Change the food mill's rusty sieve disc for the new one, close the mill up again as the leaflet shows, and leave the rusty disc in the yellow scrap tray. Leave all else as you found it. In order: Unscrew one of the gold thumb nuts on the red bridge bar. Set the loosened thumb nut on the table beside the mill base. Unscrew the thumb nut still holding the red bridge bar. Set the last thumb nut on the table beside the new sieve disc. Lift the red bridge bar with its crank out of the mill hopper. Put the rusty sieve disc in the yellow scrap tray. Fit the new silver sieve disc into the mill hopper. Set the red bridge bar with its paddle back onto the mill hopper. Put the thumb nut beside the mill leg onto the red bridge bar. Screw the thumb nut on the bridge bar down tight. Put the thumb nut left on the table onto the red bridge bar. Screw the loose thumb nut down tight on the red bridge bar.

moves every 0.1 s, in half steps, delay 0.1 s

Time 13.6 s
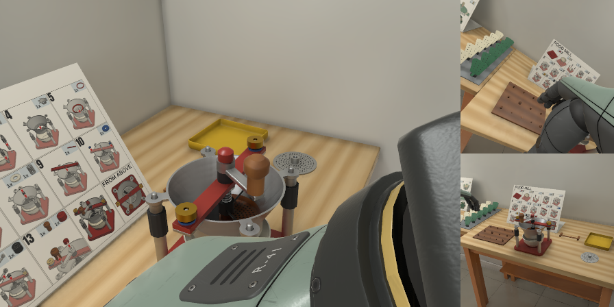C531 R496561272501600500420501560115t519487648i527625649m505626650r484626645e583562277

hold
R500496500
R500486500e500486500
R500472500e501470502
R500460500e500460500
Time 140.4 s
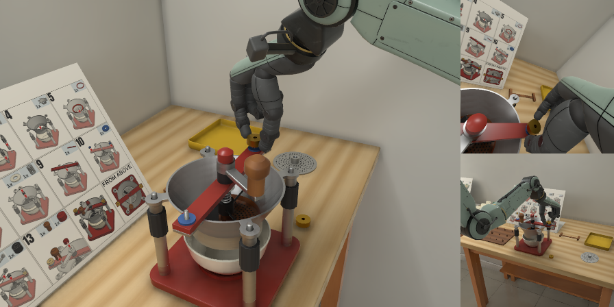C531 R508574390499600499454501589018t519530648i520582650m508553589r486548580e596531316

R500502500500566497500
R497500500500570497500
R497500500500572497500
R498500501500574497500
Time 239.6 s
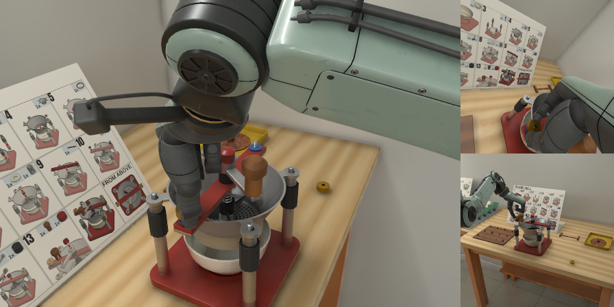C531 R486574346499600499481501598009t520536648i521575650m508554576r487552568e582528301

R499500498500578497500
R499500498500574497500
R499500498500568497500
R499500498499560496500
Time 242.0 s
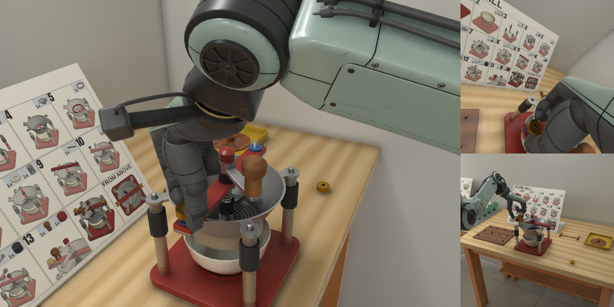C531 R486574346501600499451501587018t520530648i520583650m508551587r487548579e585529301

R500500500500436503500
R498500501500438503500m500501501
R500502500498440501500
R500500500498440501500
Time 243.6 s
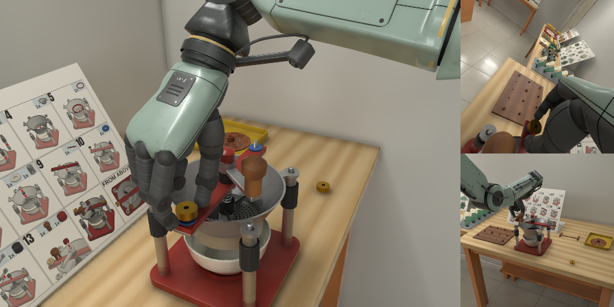C531 R485575346500600501443501418019t520530648i520583650m508552589r487548580e573516326

R498496501499454498500
R500498500500458500500
R500498500500466500500
R500500500502474499500
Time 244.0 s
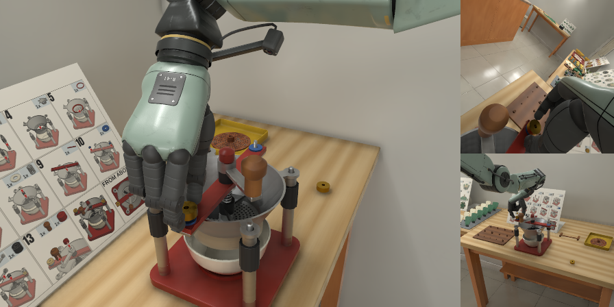C531 R485574346499600501475500403019t520530648i520583650m508552589r487548580e561502333

R501500502502476499500
R501498502499478498500
R500498500499488498500
R500498500
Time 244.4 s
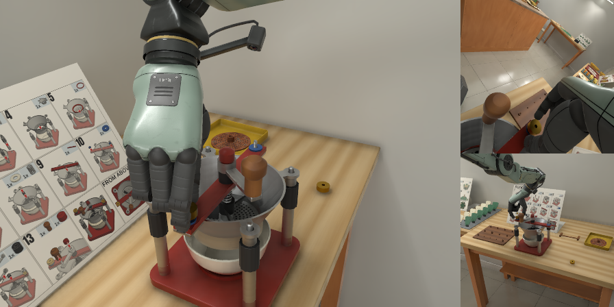C531 R485574347500600500491500400019t520530648i520583650m508552589r487548580e553488336

hold
hold
Rt500502500i500498500
Rt500504500i500496500
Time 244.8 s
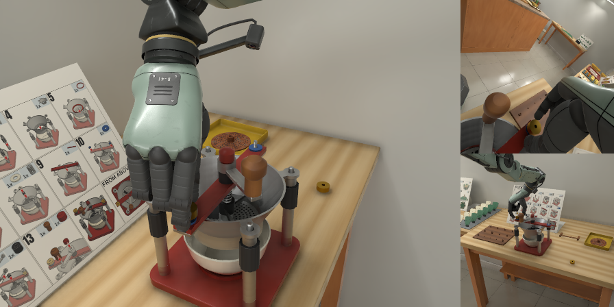C531 R485574346500600501492501400019t520530648i520583650m508552589r487548580e551486337

R499500498500502500500
Rt499503500i500496500
R502500499500504500500t500503500i501496500
R500498500500510500500
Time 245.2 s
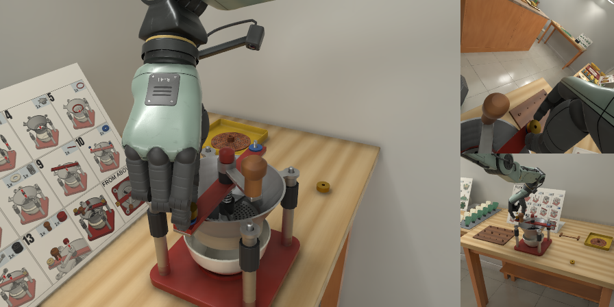C531 R485574346500600501490501400013t519534648i520579650m508552589r487548580e552488336

R500500500500520500500t500498500i500496500
R500500500500528500500i500496500
R503500500500534500500t500501500i499499500
R501500502501542502500t501508499i501494498m500500498r500500498
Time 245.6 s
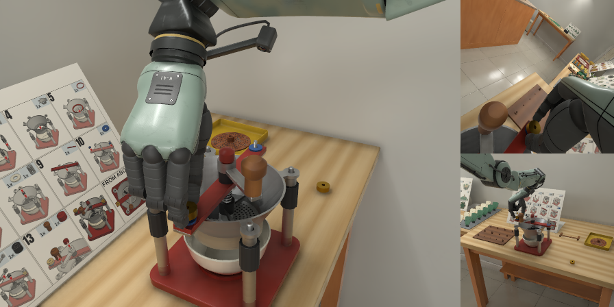C531 R485574346501600501474501404012t519532648i521575650m508552589r487548580e558498334

R501502502501550502500t502514497i502489496m500500496r500500496
R498502501498556501500t501515496i502486495
R498500501498562501500t501515496i502486496m500500496r500500496
R500500500500570500500m500500496r500500497
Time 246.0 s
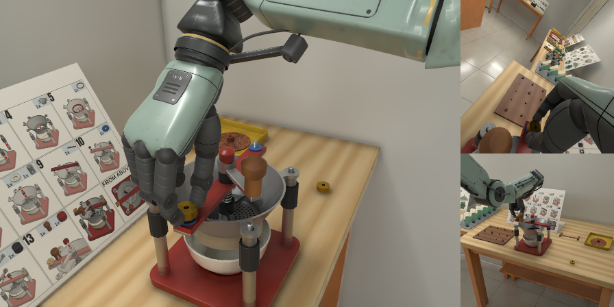C531 R485574346501600500438501421009t519535648i521575649m508553586r487548576e570513328

R502502499501574502500m500500496r500500497
R502502499501574502500m500500496r500501497
R502500499500570500500
R500502500500568500500t503514497m500500496r500501497
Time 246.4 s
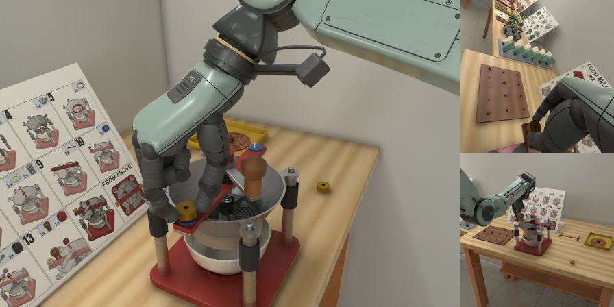C531 R485574346501600500406501466009t518536648i521575650m508553581r487549572e584525318

R500502500501566502500
R502500499503562500500m500501497r500501497
R502502499502560499500
R500502500500560500500
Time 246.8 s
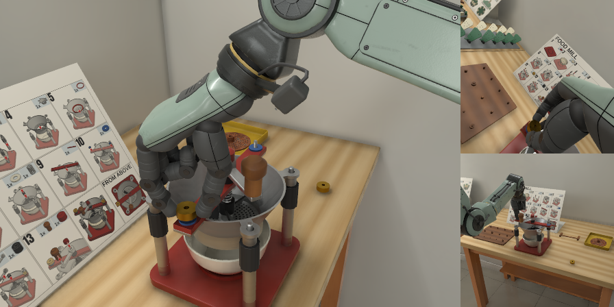C531 R486574346501600500401501515009t519536648i521576650m508553577r487550569e592531310

R500502500502560499500t502513496m500500499r499502499
R500502500502562499500
R500502500502562499500
R499502498502560499500
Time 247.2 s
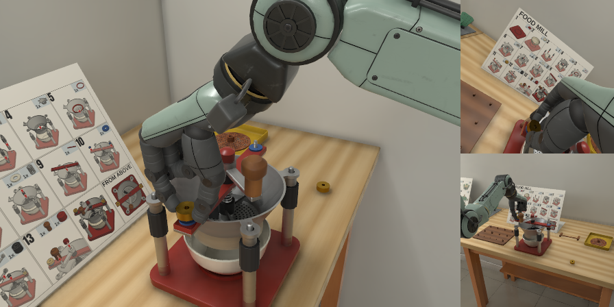C531 R486574346500600499419501559009t520536648i521575650m508554576r486552567e593532304

R499502498502562499500
R500502500500564497500
R500502500500566497500
R499502498500572497500
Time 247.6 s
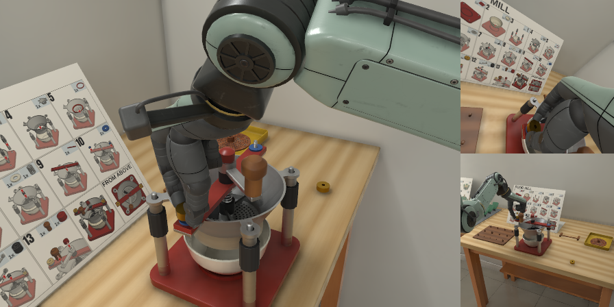C531 R485574346499600499456501590009t520536648i521575650m508554576r486552567e587530302

R499502498500576497500
R499502498500576497500
R500500500500576497500
R500500500500572497500
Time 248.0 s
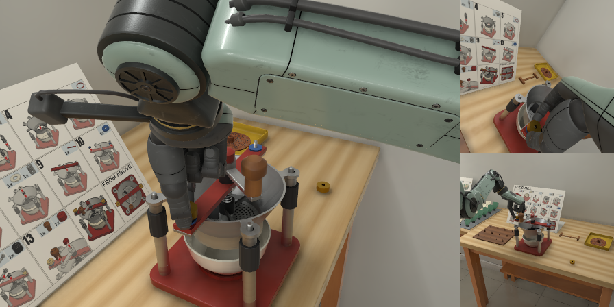C531 R485574346499600499512501599009t519536648i521575650m508554576r486552567e573523301

R499502498499568498500
R499500498499560498500
R500500500497552497500
R500500500497532497500
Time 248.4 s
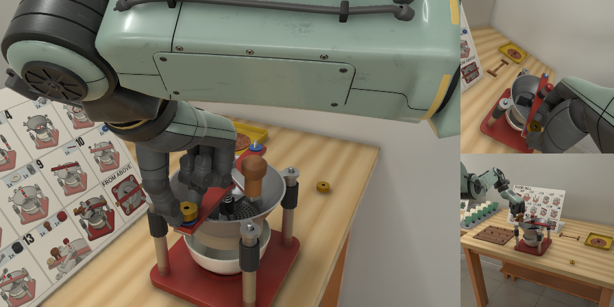C531 R485574346499600500558500582009t519536648i521575650m508554576r486552567e557510303

R500500497499512498500
hold
hold
Rt502511497i502488496
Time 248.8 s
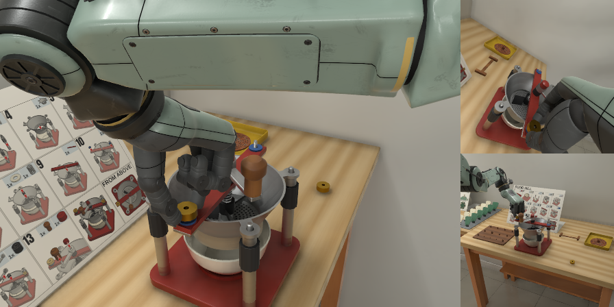C531 R485574346499600500566500575009t520536648i521575650m508554576r486552567e552504305

R499500498499498498500t500505499i500495499
R500500500499494498500t499500500i500501500
R502500499500490500500t500499500
R502500499500476500500t500499500
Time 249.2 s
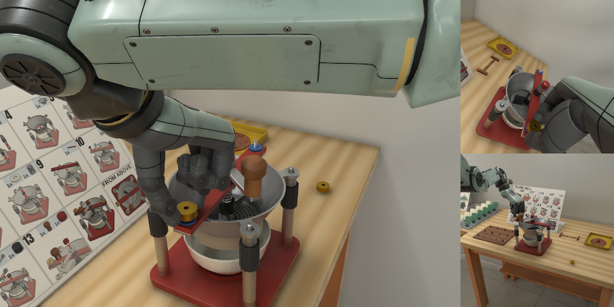C531 R485574346500600500563500578011t520535648i521577650m508554576r486552567e552504305

R500502500500460500500t500499500i500500499
R500502500498446501500t500497500i500501500
R500500500500436503500t500496500i500504500
R500500500501428502500t500497500
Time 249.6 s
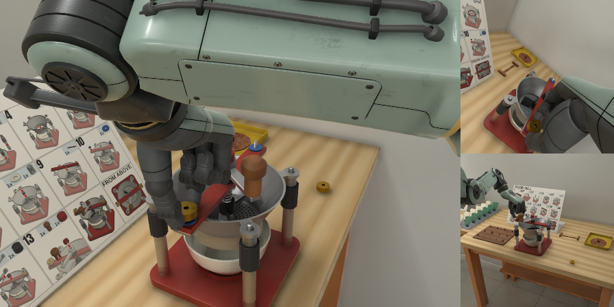C531 R485574346500600499534501594014t520533648i521579650m508554576r486552567e562514302

R502502499501422502500i499502500
R503502500501424502500m500499505r500498504
R501500502500426500500t500499500m500499507r500499506
R500500503500428500500m500500507r501499506
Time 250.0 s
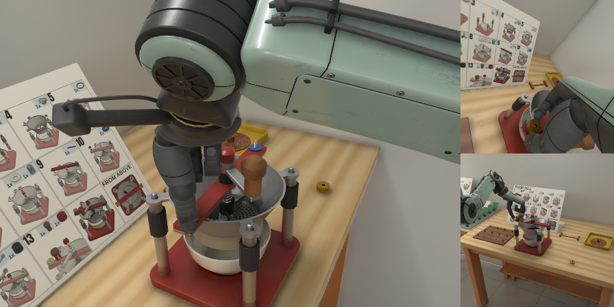C531 R485574346501600499476501597017t520531648i520582650m508553578r486551569e578526301

R500502503500432503500m500500508r501499506
R500502500500434503500r500499505
R500500500498436501500m500499504r500498505
R500500500498440501500m500500503
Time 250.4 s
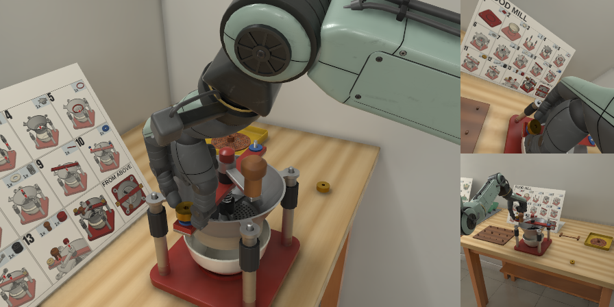C531 R486574346501600500431501572017t519531648i520582650m508552587r486550577e590531302

R501500502498440501500
R500500503498440501500r500500501
R498500501498440501500
R500500500497440500500
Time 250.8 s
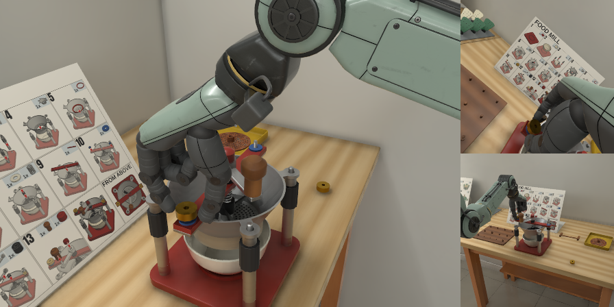C531 R486574346501600501406501533017t519531648i520582650m508552589r487548579e593532306

R500500500497438500500
R498500501498438501500
R498500501497436500500
R500500500497432500500
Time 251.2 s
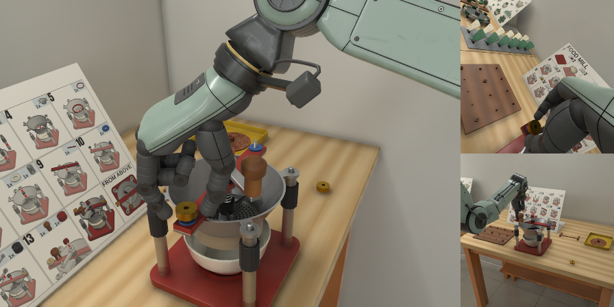C531 R486574346501600502401501486017t519531648i520582650m508552590r486548580e590530312

R500500500497428500500
R500500500499426498500
R498498501499426498500
R498498501497430497500
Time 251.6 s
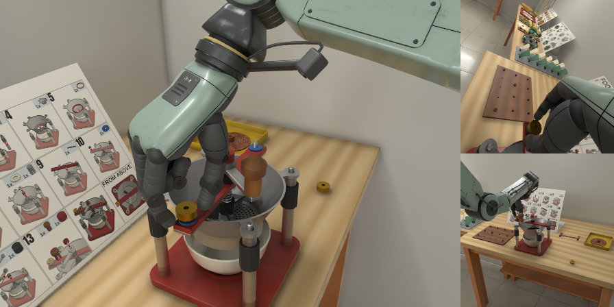C531 R485574346500600502423501436017t519531648i520582650m508552590r486548580e580522322

R500498500497438497500
R502498499499446498500
R502498499499452498500
R500498500499456498500
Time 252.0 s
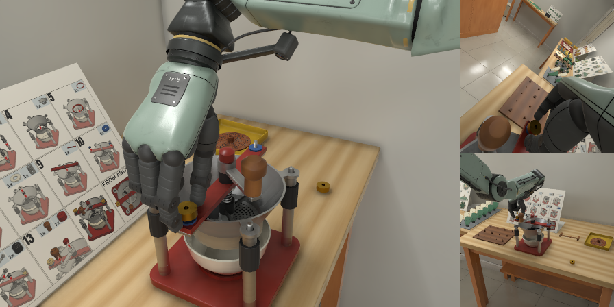C531 R485575346500600501460501408017t519531648i520582650m508552590r486548580e567509330

R500498500500464500500
R500498500500472500500
R500498500499476498500
R500498500500482500500
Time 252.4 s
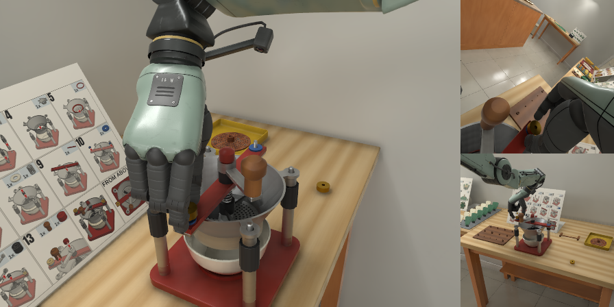C531 R485574346500600501486501401017t519531648i520582650m508552590r486548580e557496334

R500498500
R502500499502498499500
hold
hold
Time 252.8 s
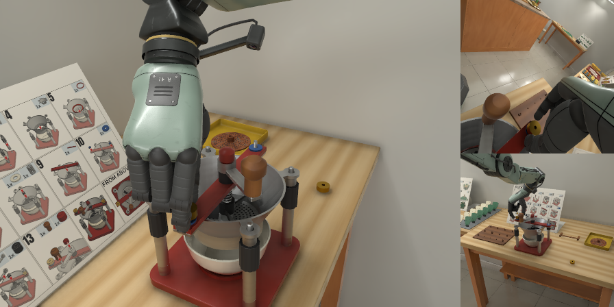C531 R485574346500600501492501400017t519531648i520582650m508552590r486548580e553489336

Rt500502500i500496500
R498500501t500504500i501495500
R498500501500502500500i501494500
Rt500503500i501494500
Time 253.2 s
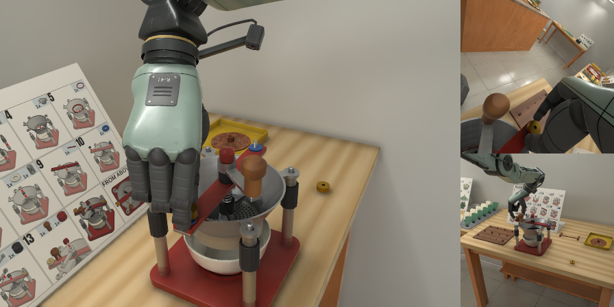C531 R485574346500600501491501400013t520533648i521578650m508552590r486548580e553489336

R502500499500504500500t500498500i500497500
R500500500500510500500t500504499i500495498m500500499r500500499
R501500502500520500500t501511497i501490496m500500496r500500496
R501500502500528500500t501516496i502486495
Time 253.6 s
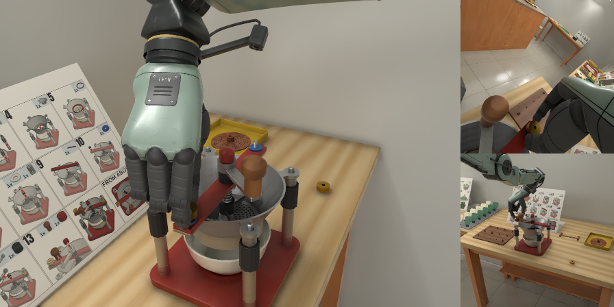C531 R485574346500600501485501401012t519533648i521576650m508552589r486549579e555492335

R501500502500534500500m500500496r500500496
R501498502498542501500t503514497m500500496r500500497
R501498502498550501500m500500496r500500497
R500500500500554500500m500500496r500501497
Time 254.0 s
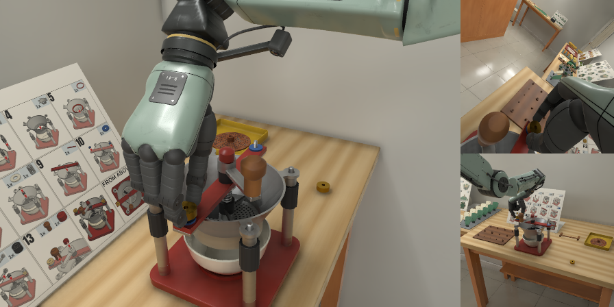C531 R485574346500600500457501410010t518535648i521575649m508553584r487549574e564506331

R500500500500562500500m500500496r500501497
R503500500501570502500
R503500500501572502500m500500496r500501497
R500500500500574500500
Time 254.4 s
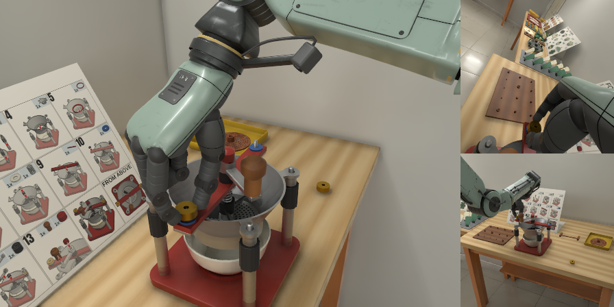C531 R485574346501600501419501441009t518535648i521575649m508553579r486550571e577520324

R500500500500572500500
R500500500501570502500m500501499r500501498
R500500500501568502500
R502500499501564502500
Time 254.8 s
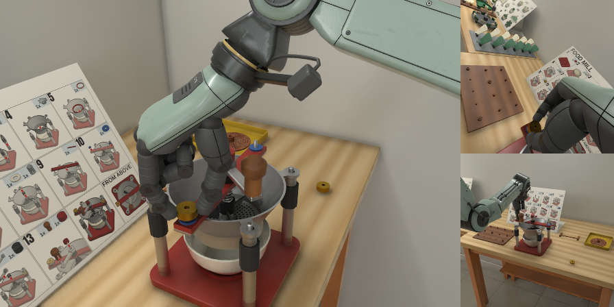C531 R485574346501600499400501492010t519535648i521575649m508553576r486551568e588529314

R502500499503562500500
R502500499502562499500
R502502499502560499500
R502502499502560499500
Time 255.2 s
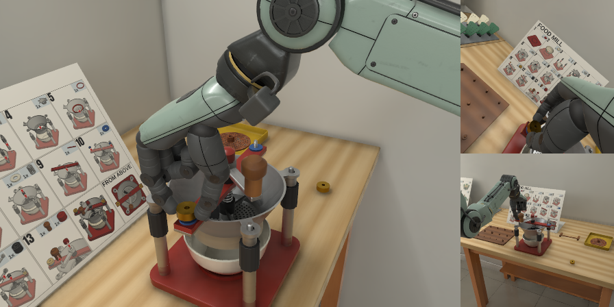C531 R485574346500600499408501539010t519536648i521575650m509554576r486551567e593532307

R502502499502560499500
R502502499502560499500
R502502499502562499500
R500502500500564497500t504512497
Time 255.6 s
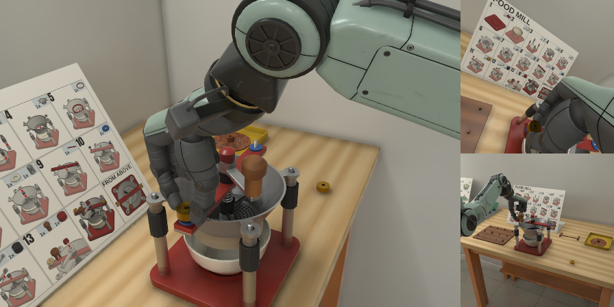C531 R485574346499600499436500577009t519536648i521575650m509554576r486551567e591532303

R502502499502568496500
R502502499502572496500
R499502498500574497500
R499502498500578497500
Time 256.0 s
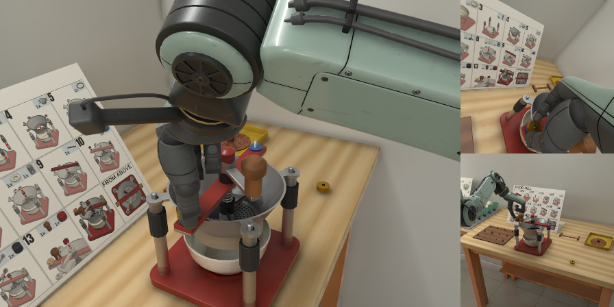C531 R485574346499600499484501599010t520536648i521575649m509554576r486551567e581527301

R500502497500578497500
R500502497499572496500
R499500498499566496500
R500500497499558496500
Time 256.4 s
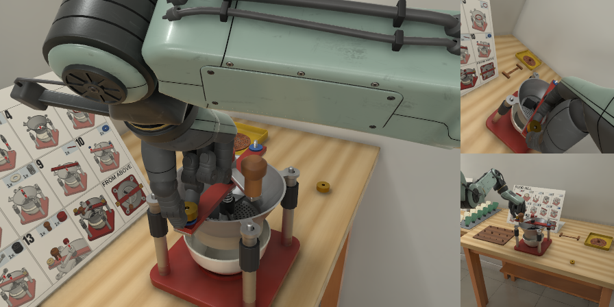C531 R485574346498600499540501592009t519536648i521575649m509554576r486551567e565516302

R500500497500546497500
R502500499499526498500
hold
hold
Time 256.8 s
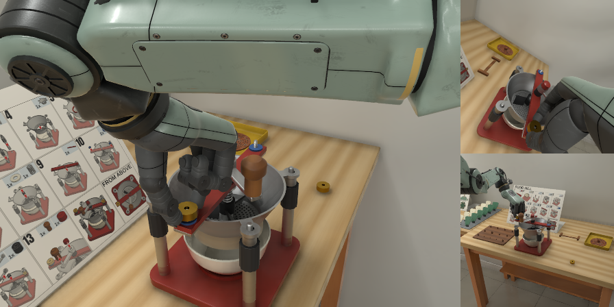C531 R485574346498600500564501577009t519536648i521575649m509554576r486551567e554506304

Rt502509498i501491498
R499502498499498498500t500503499i500497499
R499500498499496498500t499500500i500501500
R499500498500490500500t500499500
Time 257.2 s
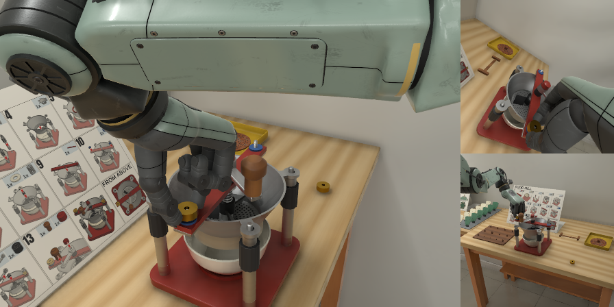C531 R485574346499600499563501578010t519535648i521576650m509554576r486551567e553505305

R502502499502476499500t500499500
R502502499500460500500t500498500i500500499
R500500500500444500500t500497500i500502500
R500500500500436500500t500497500
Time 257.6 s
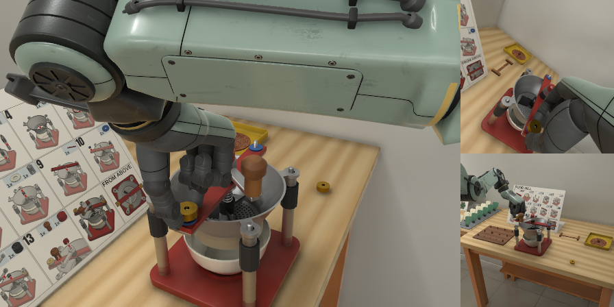C531 R485575346500600499543501590013t519533648i521578649m508554576r486551567e559511303

R500500500501430502500i500501500
R501500502501424502500i500501500m500499505r500498504
R503502500500422500500i499502500m500498508r500497507
R500502500498424501500t500499500m500498509r500497508
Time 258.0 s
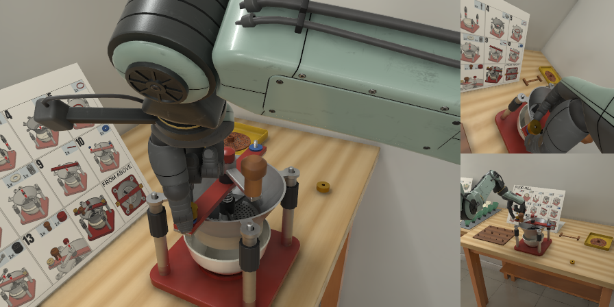C531 R485574346501600499489501599016t519531648i521580650m509553579r487550569e575524301

R500500500500426503500m500498505r500499507
R501500502500430503500i500501500m499500503r500500505
R501500502500434503500m499500503
R500500503500438503500r500500502
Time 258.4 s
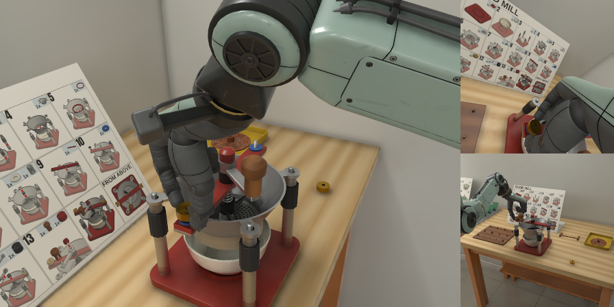C531 R486575346501600500438501578017t519530648i520582650m508551586r486548578e588531302

R501500502498440501500m500501502
R500500500498440501500
R498500501498440501500m500501501
R498500501498440501500m500501501
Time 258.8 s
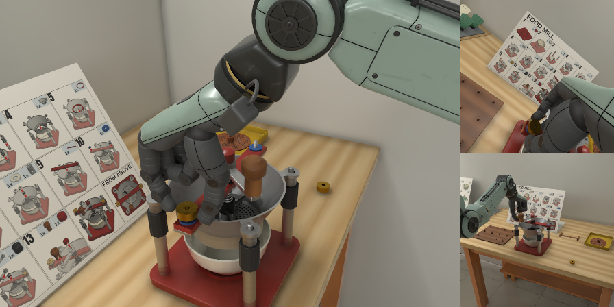C531 R486574346501600500409501542018t519530648i520583650m508551588r487548579e593532305

R500500503498438501500m500501501
R500500503497436500500
R498500501497436500500
R498500501499434498500
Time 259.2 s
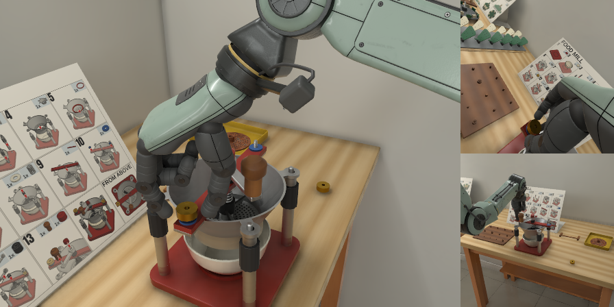C531 R486574347501600501400501495018t519530648i520583650m508552589r487548579e591530311

R500500500499432498500
R500498500497428500500
R501498502497426500500
R500498503499428498500
